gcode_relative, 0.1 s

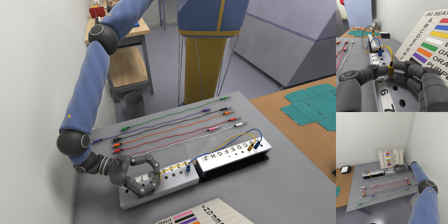R 972 -141 89, -5 96 -28, 100 7 6, 7, tips 0 -18 159, 15 10 159, -15 13 161. Base. Camera 1154 -40 652, -66 -17 -73, -19 98 -5

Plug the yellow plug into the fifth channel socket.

G91 G1 X-0.6 Y-0.7 Z-0.1 A0.0 B0.0 C0.0 S0.0
